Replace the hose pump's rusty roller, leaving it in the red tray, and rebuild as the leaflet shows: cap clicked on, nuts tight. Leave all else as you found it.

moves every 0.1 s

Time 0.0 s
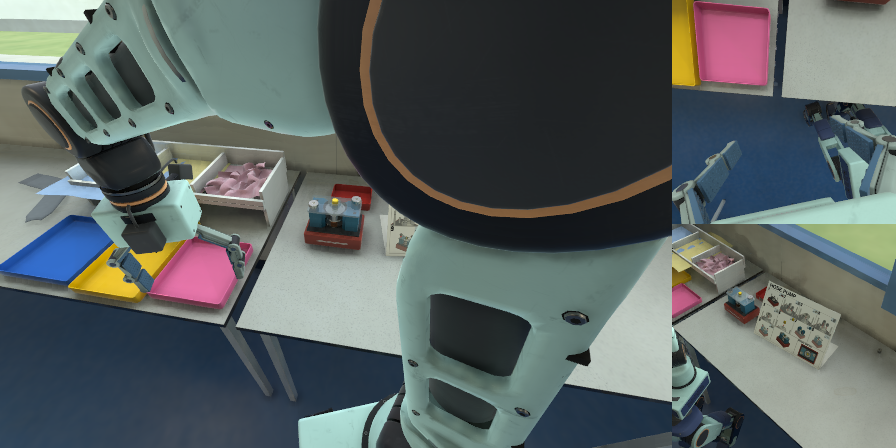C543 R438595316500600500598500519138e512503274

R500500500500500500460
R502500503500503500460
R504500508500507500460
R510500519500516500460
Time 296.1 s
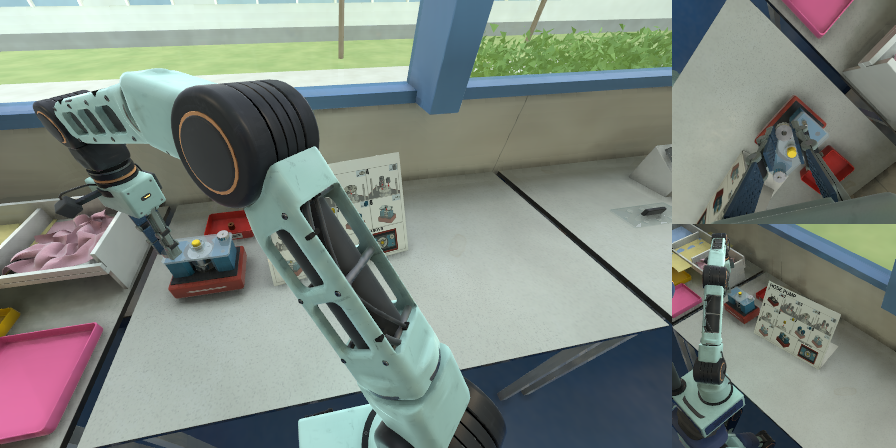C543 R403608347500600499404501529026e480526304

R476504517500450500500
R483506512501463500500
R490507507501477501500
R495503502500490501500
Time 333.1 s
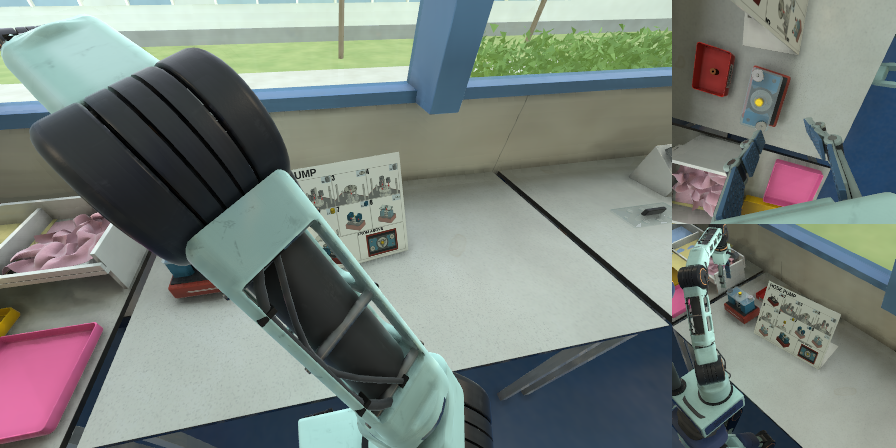C543 R411589344500600500568500427070e477520286

done
